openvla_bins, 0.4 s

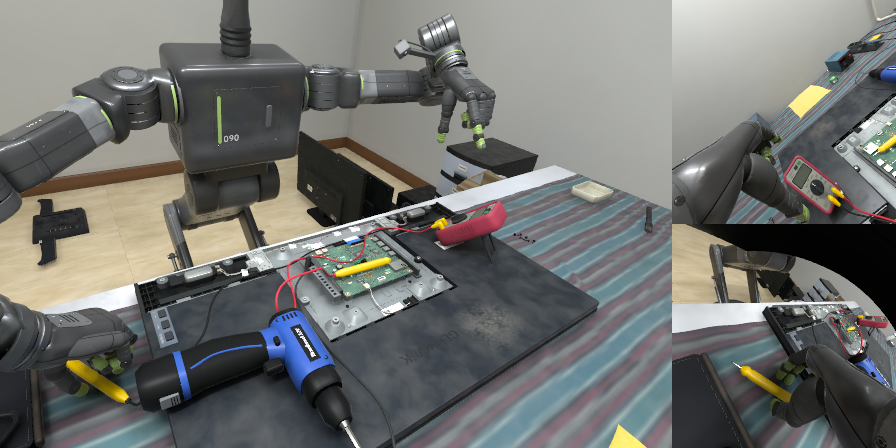R -316 199 497, -8 85 53, 45 -44 78, 29, tips 15 25 124, 24 69 126, 6 69 126, -10 40 66, -21 39 59. L 243 -164 732, 2 95 31, -41 -28 87, 69, tips 15 12 123, 15 -101 125, 6 -43 74, -10 -40 66, -21 -39 60. Camera 477, 8 -85 -53

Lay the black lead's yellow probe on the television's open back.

128 130 129 128 128 128 72 128 129 128 128 126 128 128 126 128 128 128 128 128 128 128 128 128 128 128 128 128 185 128 128 128 128 128 128 128 128 128 128 128 128 128 128 128
